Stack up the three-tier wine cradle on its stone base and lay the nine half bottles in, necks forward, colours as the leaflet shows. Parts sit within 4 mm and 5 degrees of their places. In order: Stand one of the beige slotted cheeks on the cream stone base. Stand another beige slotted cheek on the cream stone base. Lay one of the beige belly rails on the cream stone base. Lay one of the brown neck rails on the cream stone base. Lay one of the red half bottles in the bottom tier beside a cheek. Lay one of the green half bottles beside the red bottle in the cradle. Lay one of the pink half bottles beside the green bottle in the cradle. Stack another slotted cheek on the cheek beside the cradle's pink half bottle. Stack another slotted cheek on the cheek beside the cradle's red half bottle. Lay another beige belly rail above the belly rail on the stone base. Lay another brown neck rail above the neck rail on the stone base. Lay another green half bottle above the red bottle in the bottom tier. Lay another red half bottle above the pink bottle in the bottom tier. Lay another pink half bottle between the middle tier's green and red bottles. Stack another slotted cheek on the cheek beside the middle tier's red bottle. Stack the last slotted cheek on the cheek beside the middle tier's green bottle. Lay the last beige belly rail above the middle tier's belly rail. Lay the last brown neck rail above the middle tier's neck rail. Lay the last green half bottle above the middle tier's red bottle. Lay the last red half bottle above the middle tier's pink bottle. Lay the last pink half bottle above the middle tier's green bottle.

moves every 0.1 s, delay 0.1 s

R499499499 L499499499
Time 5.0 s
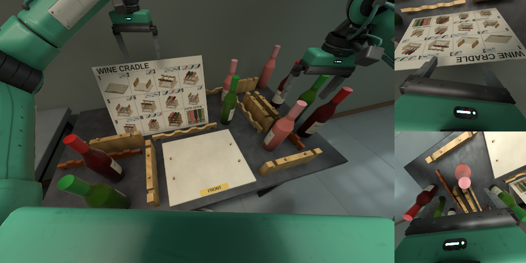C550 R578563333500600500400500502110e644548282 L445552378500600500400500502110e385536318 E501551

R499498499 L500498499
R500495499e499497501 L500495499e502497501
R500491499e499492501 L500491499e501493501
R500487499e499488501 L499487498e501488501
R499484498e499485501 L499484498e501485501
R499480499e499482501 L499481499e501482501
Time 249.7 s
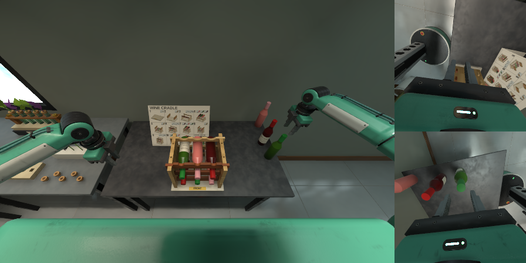C549 R620636366500600500500500400049e646575277 L403628314503600500499500600022e337577246 E500549

L472503496
L486503497
hold
hold
hold
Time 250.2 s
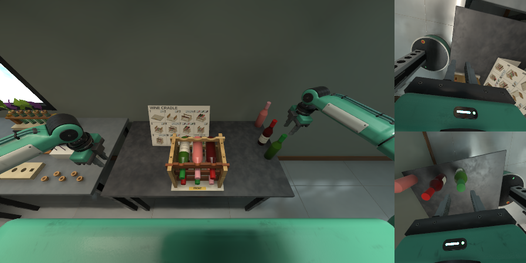C549 R620636366500600500500500400049e646575277 L396629313500600500499500600022e335570242 E500549

L500499499
hold
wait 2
R501512497
R501525497
R501533497
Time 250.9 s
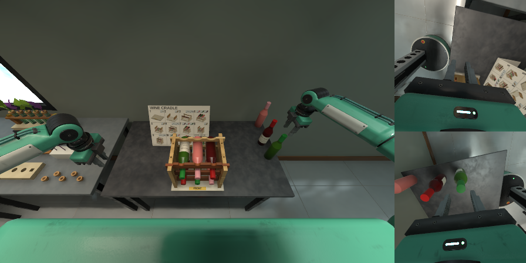C549 R620641366500600500500500400049e646577277 L396629313500600500499500600022e336571242 E500549

R501531498
R501525498
R500518499
R500510499
R500505499
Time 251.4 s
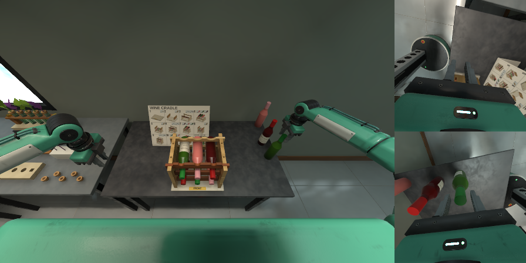C549 R621653366500600500500500400049e645581277 L396629313500600500499500600022e335570242 E500549

hold
hold
R500499498500500500460
R500499498500500500460
R500499499500500500460
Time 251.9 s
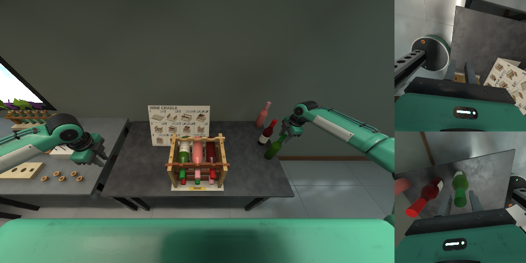C549 R621653366500600500500500400027e645581277 L396629313500600500499500600022e335570242 E500549

R500499499500500500473
hold
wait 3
R499486499501500500500
R498474498
R495467499503500500500
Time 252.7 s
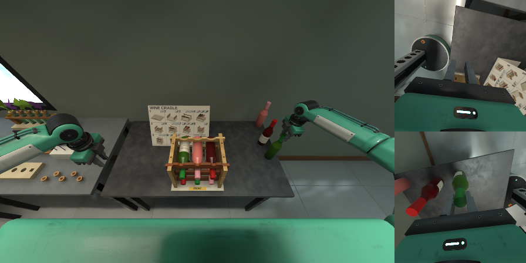C549 R620649365500600500500500400027e645579276 L396629313500600500499500600022e335570241 E500549

R491469498505500500500
R492479498
R497490498502500500500
hold
hold
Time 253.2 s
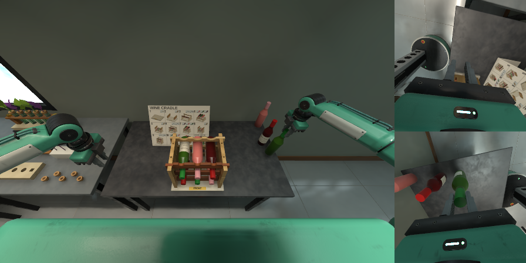C549 R618642365500600505500505400027e647577274 L396629313500600500499500600022e335570242 E500549

hold
hold
R494486499503500500500
R487477500506500500500
R474473500512499500500e505491493
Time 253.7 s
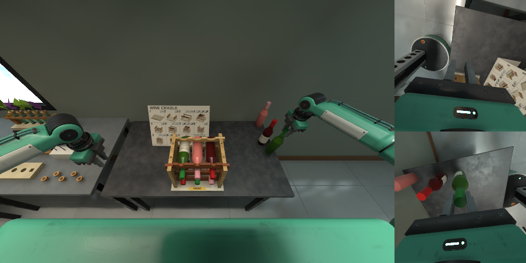C549 R616638365500600509500509400027e648576273 L396629313500600500499500600022e335570241 E500549

R463476498517500500500e506491490
R454481498519500501500
R453487498519500501500
R452493498519499501500
R452495497520499501500
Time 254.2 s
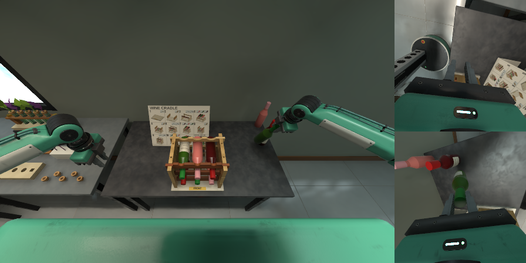C549 R594631365501591541501541409027e650575268 L396629313500600500499500600022e335571242 E500549

R453496494520500501500
R454495491519500501500
R455494487519499500500
R456493484520499500500
R455492481520499500500
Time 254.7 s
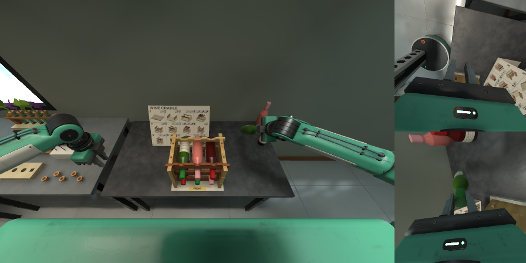C549 R571630361501571571501571429027e647584270 L396629313500600500499500600022e335571242 E500549

R457491480520499501500
R458490478521499501500
R459489475521499501500e482533507
R461488472521499500500e479534507
R463486470522499500500e477536504
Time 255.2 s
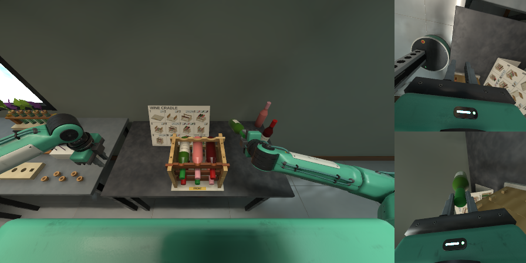C549 R549625349500542591500591458027e639600273 L396629313500600500499500600022e336571242 E500549

R465485469522500500500e475538501
R467485468521500500500e473537500
R467486467522500500500e471537499
R466488465521500500500e468537499
R463492462517499500500e463537498
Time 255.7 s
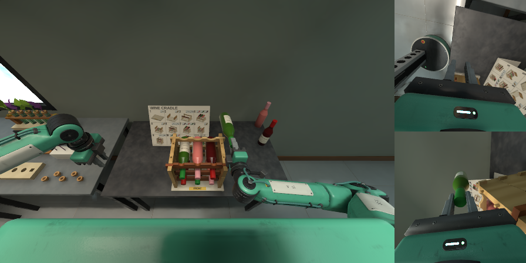C549 R532620332500508600500600492027e624620273 L396629313500600500499500600022e336571242 E500549

R461497460513499500500e460537497
R463507462e461534494
R468515468e466528492
R480520480e480516492
R492519491e493506494
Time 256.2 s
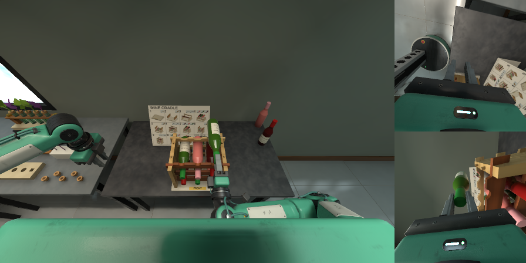C549 R515625315499499600500600501027e607636269 L396629313500600500499500600022e336571242 E500549

R500512497e500501497
hold
R502498499504500500500
R501497499
R501498499505500500500
